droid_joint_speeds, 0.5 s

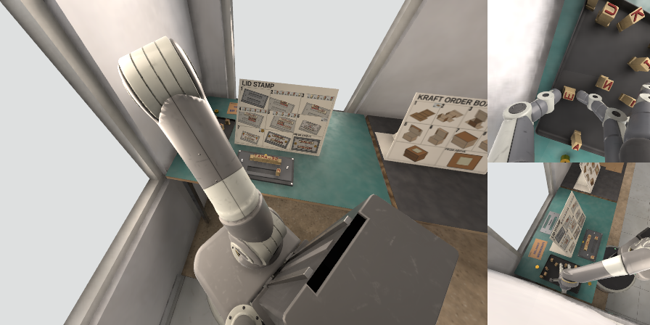R joints -9 30 -27 101 1 52 89, 627 -142 40, 12 -8 -99, -59 -80 0, 28, tips 0 -26 176, 30 125 157, 0 25 178, -30 122 159. Torso joints 619. Base. Head -42 54. Camera -6 107 679, 43 -40 -81, -68 -74 0

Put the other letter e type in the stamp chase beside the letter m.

[0.00, -0.01, 0.00, 0.00, 0.00, 0.01, 0.00, 0.98, 0.000, 0.008, -0.003, 0.000, 0.000, 0.000, 0.000, -0.014, -0.003, 0.000, -0.002, 0.002, 0.000, 0.000, 0.000, 0.000, 0.00, 0.00]
